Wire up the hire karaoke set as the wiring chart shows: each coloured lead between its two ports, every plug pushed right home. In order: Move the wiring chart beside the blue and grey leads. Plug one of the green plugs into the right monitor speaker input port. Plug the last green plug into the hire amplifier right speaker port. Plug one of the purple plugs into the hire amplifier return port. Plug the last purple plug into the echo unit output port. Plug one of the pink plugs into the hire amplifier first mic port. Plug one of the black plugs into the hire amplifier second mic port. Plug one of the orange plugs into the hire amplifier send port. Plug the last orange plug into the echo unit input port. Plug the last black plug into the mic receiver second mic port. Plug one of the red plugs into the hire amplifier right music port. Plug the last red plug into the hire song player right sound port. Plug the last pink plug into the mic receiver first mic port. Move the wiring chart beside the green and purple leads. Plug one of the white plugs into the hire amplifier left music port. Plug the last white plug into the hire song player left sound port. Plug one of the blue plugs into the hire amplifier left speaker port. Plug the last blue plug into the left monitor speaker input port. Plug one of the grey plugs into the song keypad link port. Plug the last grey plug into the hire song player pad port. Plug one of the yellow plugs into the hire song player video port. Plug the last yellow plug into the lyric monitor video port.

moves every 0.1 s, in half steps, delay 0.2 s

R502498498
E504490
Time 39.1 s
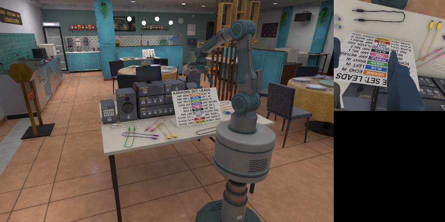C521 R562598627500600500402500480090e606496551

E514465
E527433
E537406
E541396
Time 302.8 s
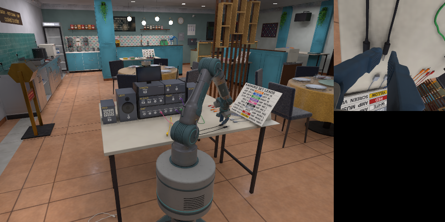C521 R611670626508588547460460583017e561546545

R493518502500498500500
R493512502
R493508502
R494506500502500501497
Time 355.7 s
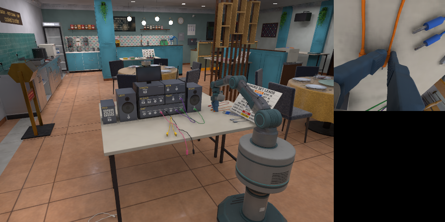C521 R621678704503593462535464414007e640590640

hold
R500498494500498500500
R499496489500496500500
R499496483499492502500
R501498477499488502500
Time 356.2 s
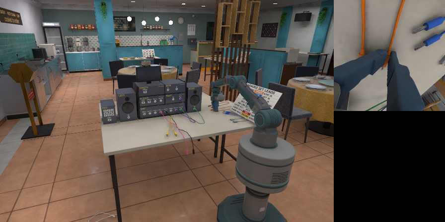C521 R621678704503593462536464414007e640590640

R500498473500486500500
R501496468500486500500
R500498468500486500500
R500498470500484500500
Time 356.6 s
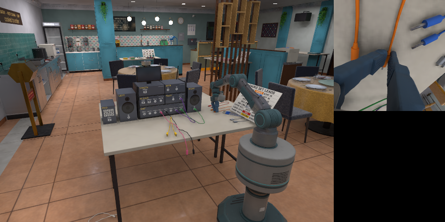C521 R620678700505592462543464417007e640586637

R498500471500484500500
R497500470500484500500
R495500470500482500500
R494500469500480500500
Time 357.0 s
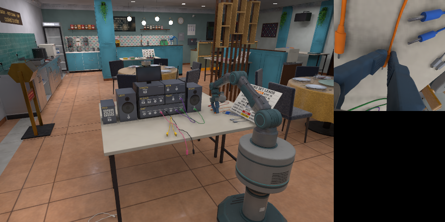C521 R620678694510592463552464422007e638580634

R493500470500480500500
R491500470500480500500
R489500470499480502500
R489498471499480502500
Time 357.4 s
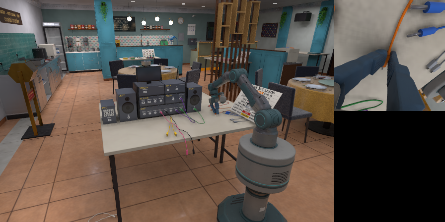C521 R619678688515593465562464430007e636575630

R489498470499480502500
R487498470500480500500
R488498469500482500500
R489500469500482500500
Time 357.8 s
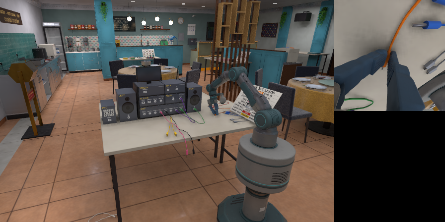C521 R616678683520593468572464441007e633571626

R490500468500484500500
R490500469500486500500
R489500470498486501500
R489500468498486501500
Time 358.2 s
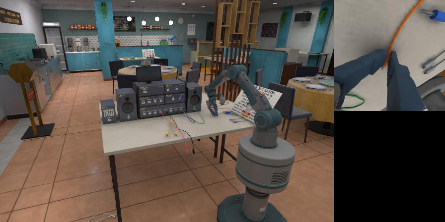C521 R614678676524593471579464450007e631567621

R487502468500488500500
R486502468500488500500
R489502471499488498500
R490500476500490500500
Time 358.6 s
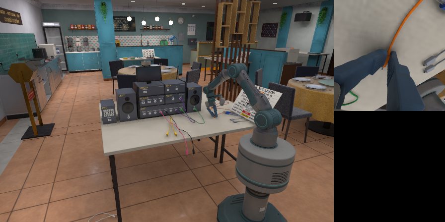C521 R611678671527593473584464458007e629564618

R494500482500494500500
R498500488498496501500
hold
R500500496
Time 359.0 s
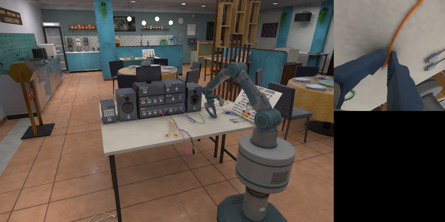C521 R609678666529592475586464464007e627561615

hold
hold
R499500494
R496500488
R492500481500498500500
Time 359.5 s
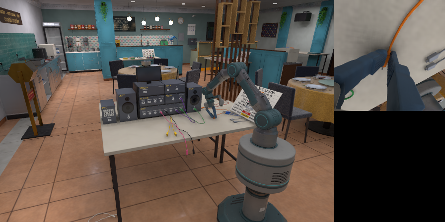C521 R609678665529592475586463466007e627561614

R491498475
R490498469
R489496465
R489496465
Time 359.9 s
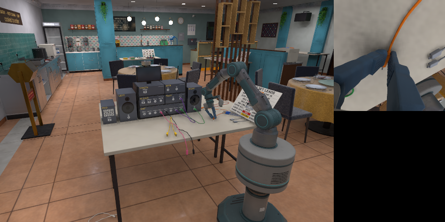C521 R607678661530592476587463466007e626560613

R487496466
R490496467
R489496465501498502500
R486498464
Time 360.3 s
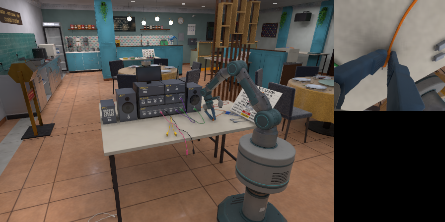C521 R604678654530592475587463466007e625558609

R484498465500500500500
R486500462
R486498464500502500500
R488500463
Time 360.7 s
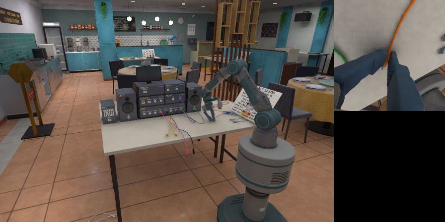C521 R601678647530592476587463467007e623555605

R487500466498504501500
R489500465
R488500465498504501500
R487498464
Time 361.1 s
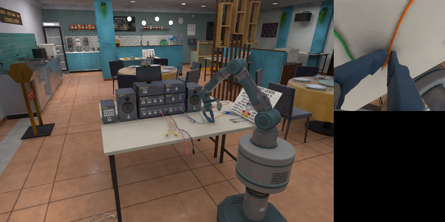C521 R598678640530592476586463465007e622553601

R488498466499504503500
R487498464
R488498463500504500500
R488498463500504500500
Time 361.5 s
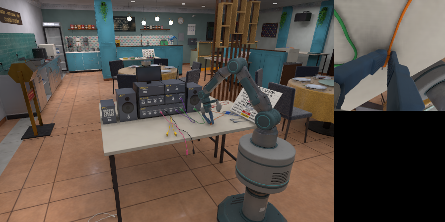C521 R595678633528593475586464463007e621552598

R487498466498506501500
R489498465498508501500
R488498465500510500500
R488498465500512500500
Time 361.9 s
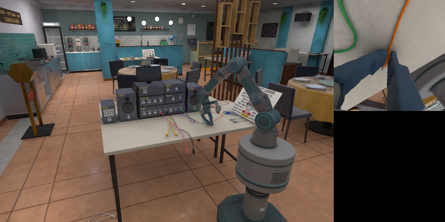C521 R592678626528592474584463460007e620550595

R485500467498514501500
R484500465498514501500
R486500463498514501500
R487498462500516500500
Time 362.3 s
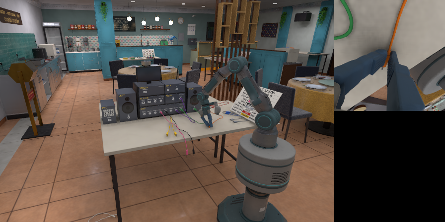C521 R588678619525592471580463453007e619549592

R488498463500516500500
R487498464498516501500
R486498464499516501500
R487498466500518500500
